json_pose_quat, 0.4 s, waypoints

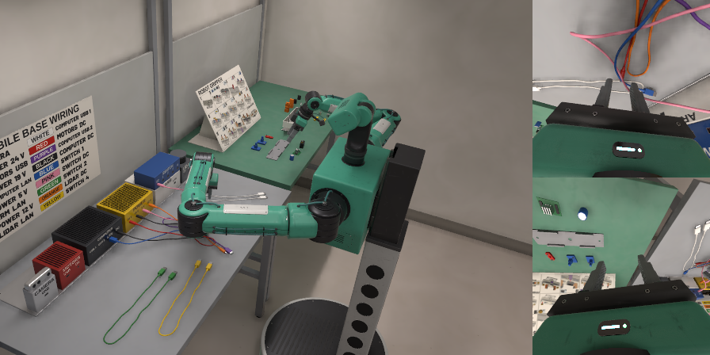R 435 -466 174, 39 13 -91, -32 95 0, 60. L 618 22 62, 12 -27 -95, 92 39 0, 33. Base. Camera -150 1436 1178, 29 -80 -53, -92 -39 9
{"right": {"position": [0.435, -0.466, 0.174], "rotation": [0.207, -0.160, 0.965, 0.034], "gripper": 0.060}, "left": {"position": [0.618, 0.022, 0.062], "rotation": [0.126, 0.545, 0.825, -0.083], "gripper": 0.033}, "base": [0.000, 0.000, 0.000]}

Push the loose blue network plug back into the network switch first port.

{"right": {"position": [0.436, -0.466, 0.174]}, "left": {"position": [0.618, 0.023, 0.062], "rotation": [0.125, 0.544, 0.825, -0.084]}}
